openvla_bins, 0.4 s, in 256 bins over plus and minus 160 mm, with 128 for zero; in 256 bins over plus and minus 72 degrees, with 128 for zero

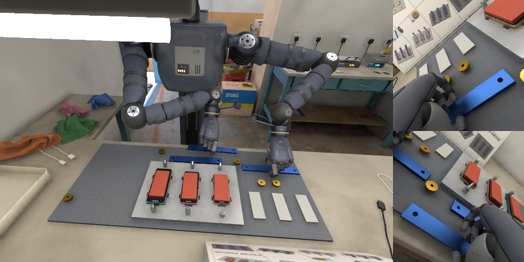R 67 77 773, -2 80 60, -10 59 -80, 22, tips 16 21 106, 17 72 107, 6 44 74, -10 40 66, -21 39 60. L 277 151 695, -2 80 59, 8 -59 80, 13, tips 17 -27 106, 17 -66 107, 7 -45 63, -10 -43 56, -22 -42 51. Base. Camera 533, 2 -80 -60

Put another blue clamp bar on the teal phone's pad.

128 133 132 128 128 128 58 128 128 128 128 128 128 128 128 128 128 128 128 128 128 128 128 128 128 128 128 128 0 128 128 128 128 128 128 128 128 128 128 128 128 128 128 128 128 128 128
